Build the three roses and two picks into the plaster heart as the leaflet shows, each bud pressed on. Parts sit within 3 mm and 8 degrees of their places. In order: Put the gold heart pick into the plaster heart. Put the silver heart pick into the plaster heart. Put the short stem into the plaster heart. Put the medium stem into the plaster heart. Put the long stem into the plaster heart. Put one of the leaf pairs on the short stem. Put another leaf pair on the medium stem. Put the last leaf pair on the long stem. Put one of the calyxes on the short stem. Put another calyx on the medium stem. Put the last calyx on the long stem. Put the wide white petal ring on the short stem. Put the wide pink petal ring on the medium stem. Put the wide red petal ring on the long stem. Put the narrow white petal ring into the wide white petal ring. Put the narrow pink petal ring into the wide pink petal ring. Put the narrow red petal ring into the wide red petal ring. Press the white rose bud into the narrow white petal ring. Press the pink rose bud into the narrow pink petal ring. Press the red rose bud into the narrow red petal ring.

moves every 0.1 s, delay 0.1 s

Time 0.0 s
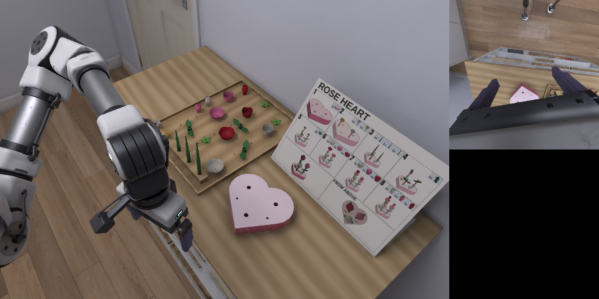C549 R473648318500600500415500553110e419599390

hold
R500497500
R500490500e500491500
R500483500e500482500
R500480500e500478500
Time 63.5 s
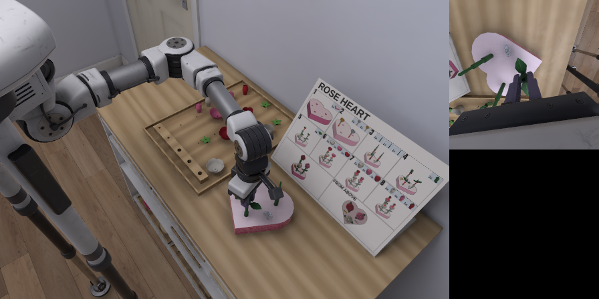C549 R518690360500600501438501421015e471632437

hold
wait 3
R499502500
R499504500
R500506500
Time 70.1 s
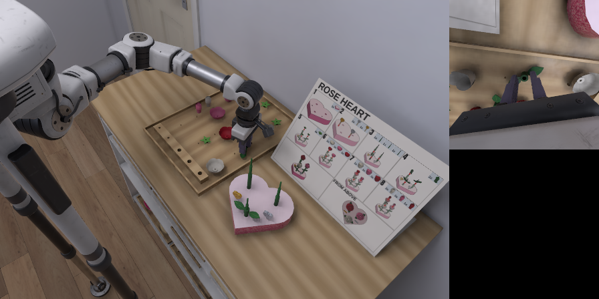C549 R520713425500600501447500415026e438643462

hold
hold
hold
hold
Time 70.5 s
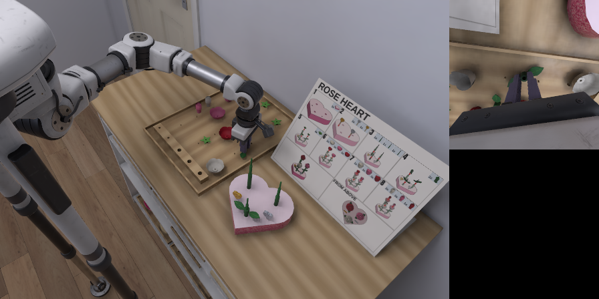C549 R520713425500600501447500415014e438643462

hold
R500491499
R502482498
R506473491500504500500
R511469482500509500500
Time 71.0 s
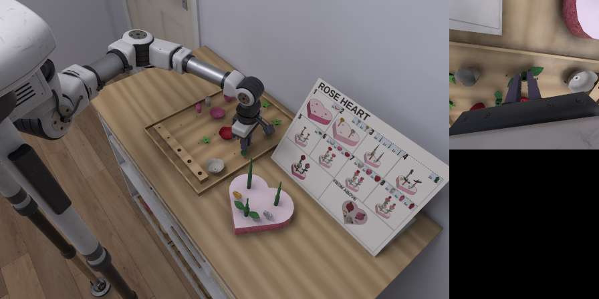C549 R520708424500600501447500415014e438641462

R517469474500513500500
R521471470500516500500
R521472467499518500500
R519472466499518500500
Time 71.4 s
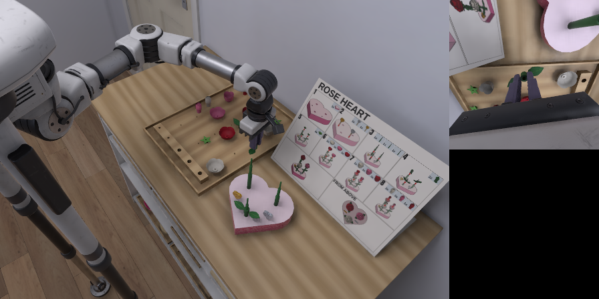C549 R528695413500600501430500428014e447634458

R517473465500518500500
R516475463500518500500
R514476461500518500500e526491478
R512476461500518500500
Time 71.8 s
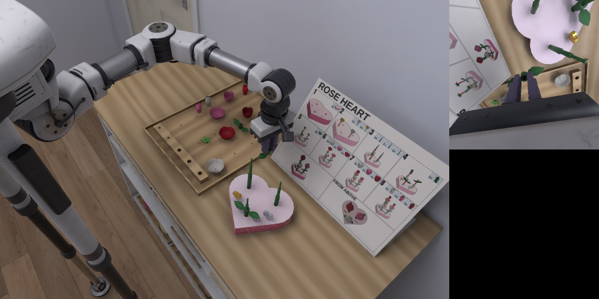C549 R535684398500600500414500449014e459628450

R511478460500518500500
R509480459500517500500
R507482458500516500500
R505486461500513499500
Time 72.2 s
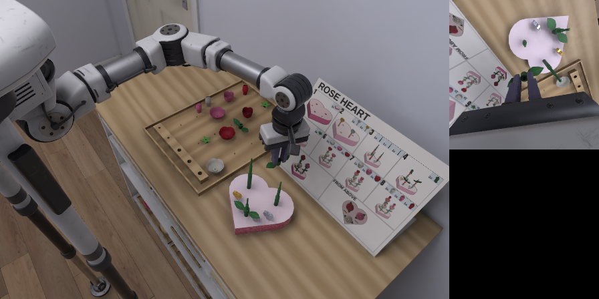C549 R539675381500600500404500473014e469624440

R502494470500508500500
R500501481499504500500
R499504491
hold
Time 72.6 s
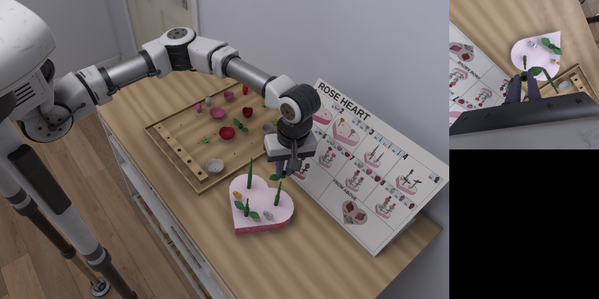C549 R540673369500600500401500484014e475622432

hold
hold
R499501498
R498502497
R499505497
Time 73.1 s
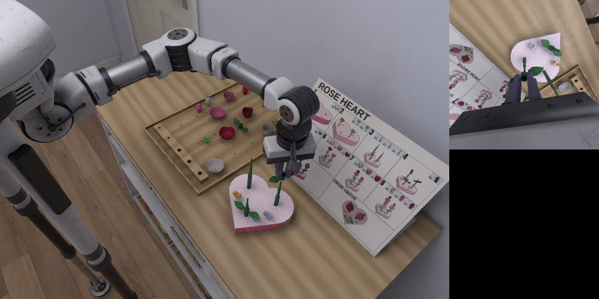C549 R539673369500600500401500484014e475622432

R500508499
R500512500
R500515500
R500516500
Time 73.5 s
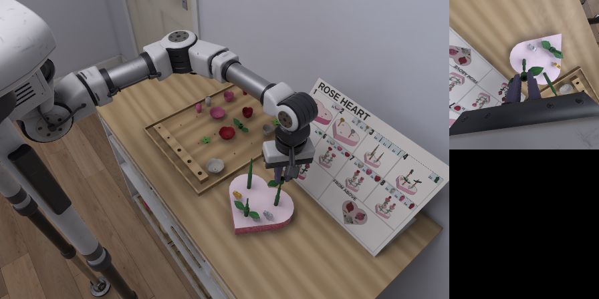C549 R539677368500600500401500484014e475624432

R500515501
R499509501
R500503500
hold
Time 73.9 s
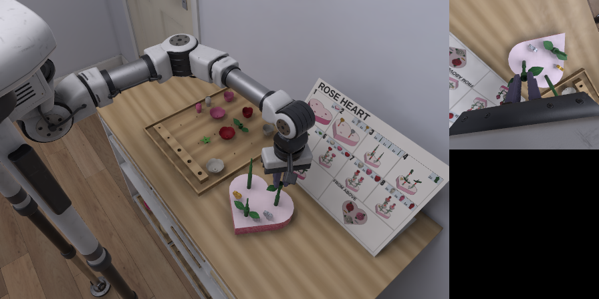C549 R539682368500600500401500484014e475627432

hold
hold
R500500499
R500501498
R500503498
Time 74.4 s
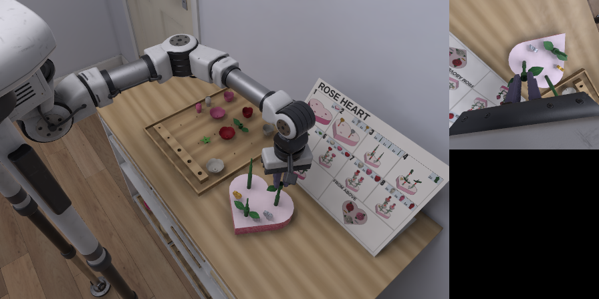C549 R539682368500600500401500484014e475627432

R500505500
R500506500
R500506500
R500507500
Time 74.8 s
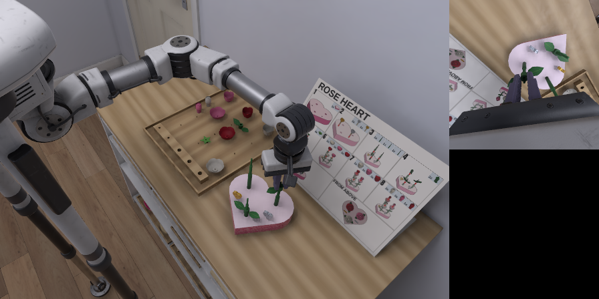C549 R539684368500600500401500484014e475628432

R500500500
R500499500
hold
hold
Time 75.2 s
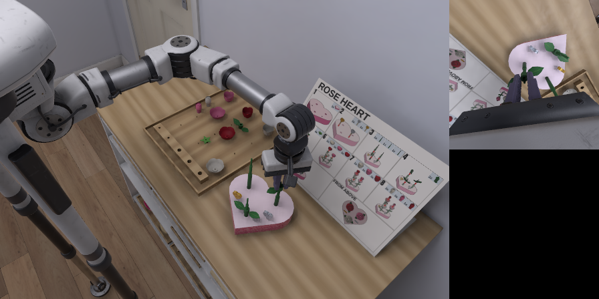C549 R539684368500600500401500484014e475627432

hold
hold
R500497501
R500495501
R500495501
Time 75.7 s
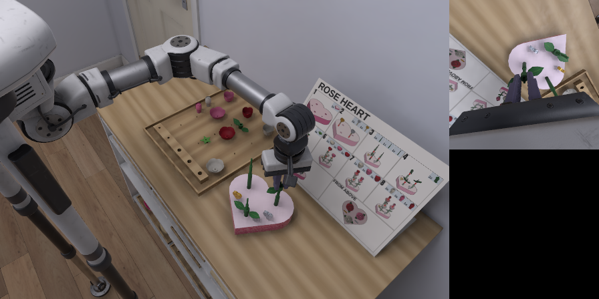C549 R539683368500600500401500484014e475627432

R500496500
hold
hold
hold
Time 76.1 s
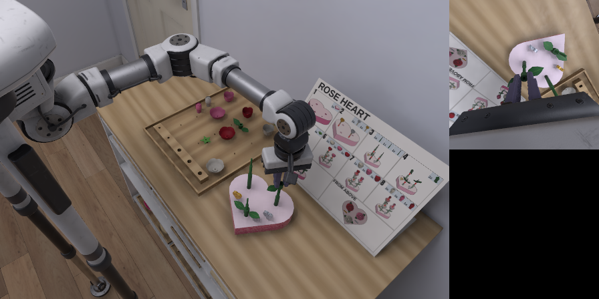C549 R539682368500600500401500484014e475626432

hold
R500501501
R500502501
R500504500
R500506500
R500506500
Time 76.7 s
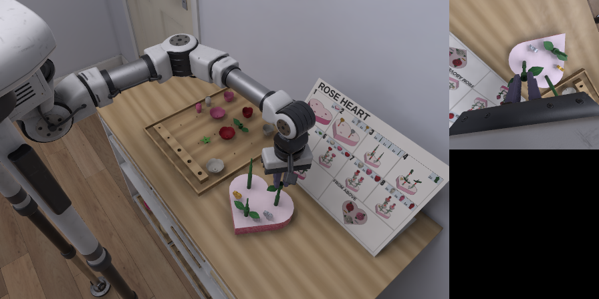C549 R539682368500600500401500484014e475627432

R500506500
R500506500
R500506500
R500506500
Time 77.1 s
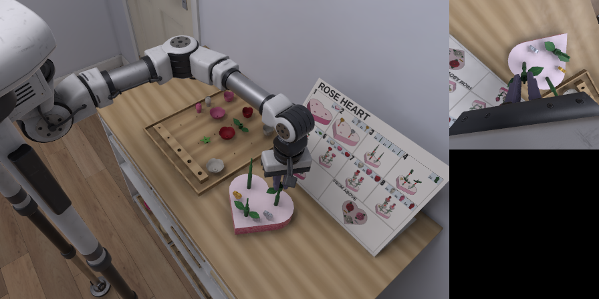C549 R539685368500600500401500484014e475628432

R500505500
R500505500
R500506500
R500506500
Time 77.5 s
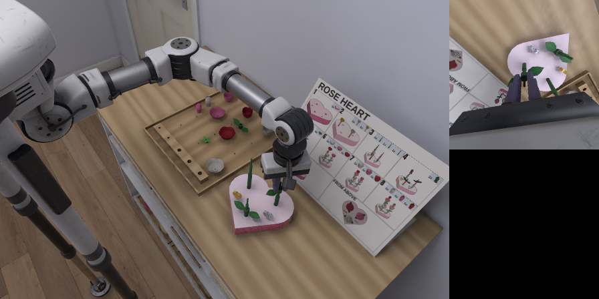C549 R539687368500600500401500484014e475629432

R500506500
R500506500
R500506500
R500506500
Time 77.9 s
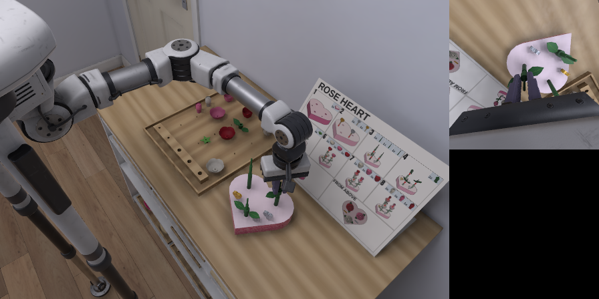C549 R539690368500600500401500484014e475630432

R500506500
R500505500
R500505500
R500504500
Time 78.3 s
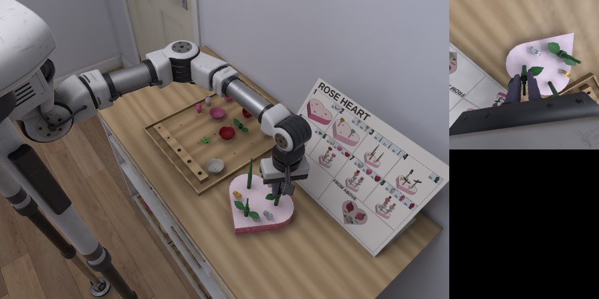C549 R539692368500600500401500484014e475632432

R500503500501500500514
R500501500501500500511
R500500500500500500500
R500500500
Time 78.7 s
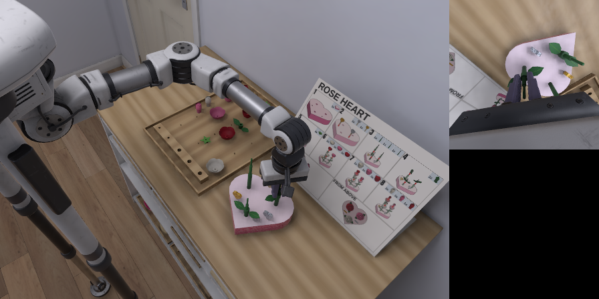C549 R539694368500600501401500484014e475632432

hold
hold
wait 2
R501490500
R501480500
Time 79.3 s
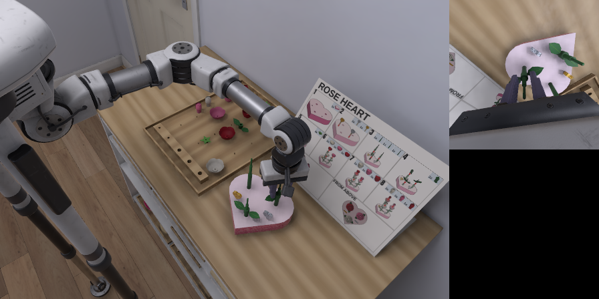C549 R539694368500600500401500484025e475632432

R501468500
R500463501
R500468504
R499478509
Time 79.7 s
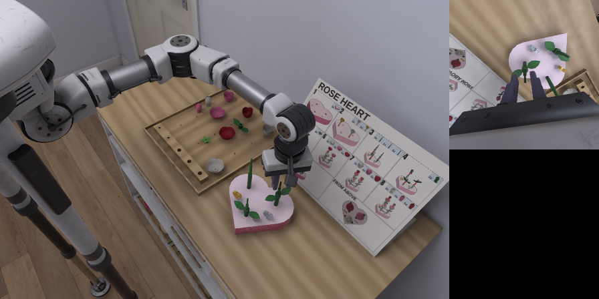C549 R540682368500600500401500484025e475626432

R497489523
R495497537500501500504
R493505547500503500500
R492511550500503500500
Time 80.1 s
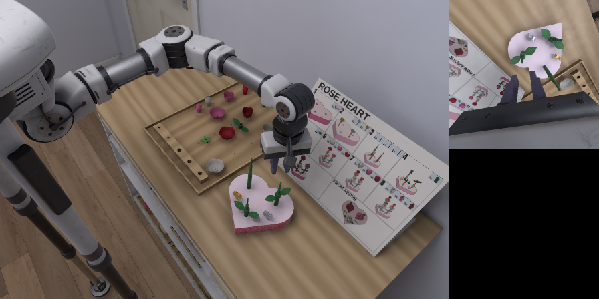C549 R538676377500600500401500484025e471623437

R489517550500503501500
R487520550500503501497e473514527
R486521548500503500500
R487521547500502500500
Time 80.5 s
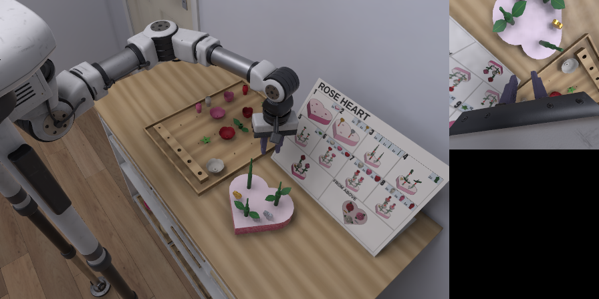C549 R534682398500600500401500489029e459627450

R486521546501502500500
R485521545501503500500
R484520546500503500500
R483519548500503500500
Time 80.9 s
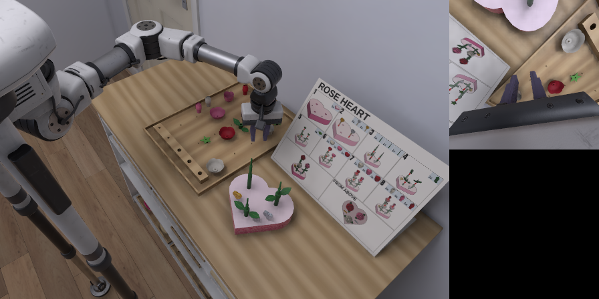C549 R528691418500600500400500493026e447631459

R483518549500503500500
R484517548
R486515546500502500500
R488513542500502500500
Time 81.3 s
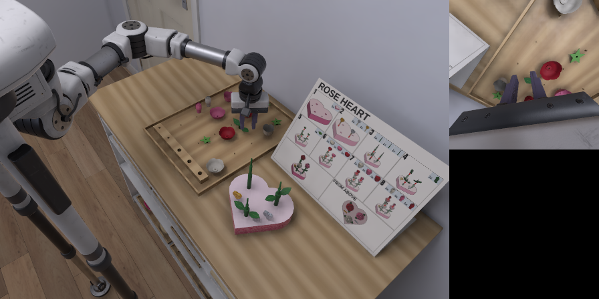C549 R520699439500600500400500497026e434635465

R491512532
R495511520
R498506509
hold
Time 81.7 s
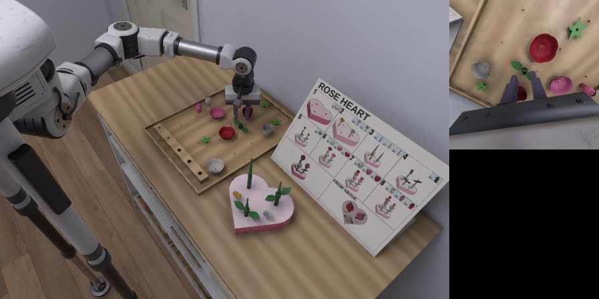C549 R516704452500600500400500498026e428637467

hold
hold
hold
R501509500501501500500
R501518500
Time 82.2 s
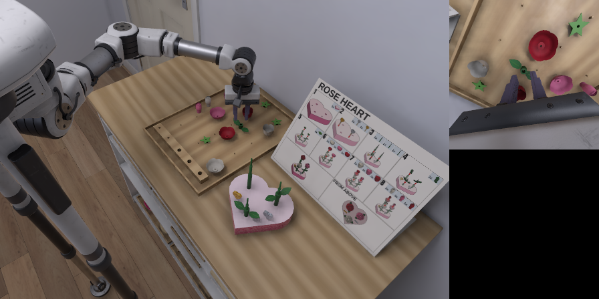C549 R516705453500600500400500498026e427637467

R500521500500501500500
R500517500e500513498
R500510500
hold
